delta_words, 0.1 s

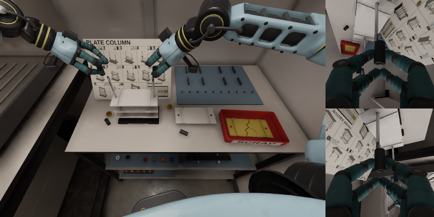R -34 273 379, -63 73 26, -39 0 -92, 12, tips 19 -14 130, 19 15 131, -19 6 128, -19 -7 128. L -206 275 389, 64 72 27, -38 -1 93, 12, tips 18 14 131, 19 -14 131, -19 -6 128, -19 6 128. Base. Camera 575, 0 80 60, 100 0 0

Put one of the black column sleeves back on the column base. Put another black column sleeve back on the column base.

R left 12 away 9 tipaway 0 close 12t500509496i500485494m500494497r500506497 L right 15 up 1 near 1 tipright 1 close 12t500490496i500515494m500506497r500494497 B500500500
